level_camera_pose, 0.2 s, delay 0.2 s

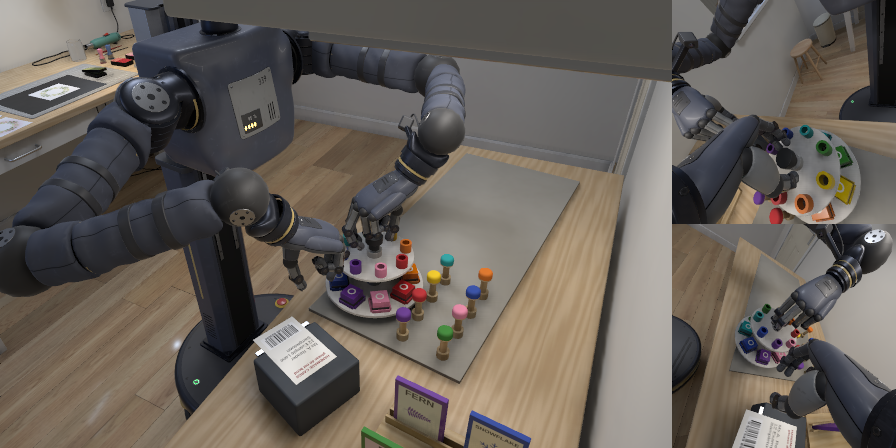R -54 531 612, 0 100 0, 83 0 55, 32, tips 15 23 124, 24 70 125, 7 71 125, -10 40 66, -21 39 59. L 46 546 731, -1 100 0, 97 1 26, 40, tips 15 -19 124, 24 -74 125, 6 -75 125, -10 -40 61, -21 -39 56. Base. Camera 1479, -2 58 82, 100 4 0
R486633403500600500583500555032t500500500i500500500m500500500r500500500l500500500 L512636433499600500597501526040t500500500i500500500m500500500r500500500l500500500 B500500500

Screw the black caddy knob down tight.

R486633403500600500584500555032m500501501 L512636433500600500596500529041r500500503l500500503
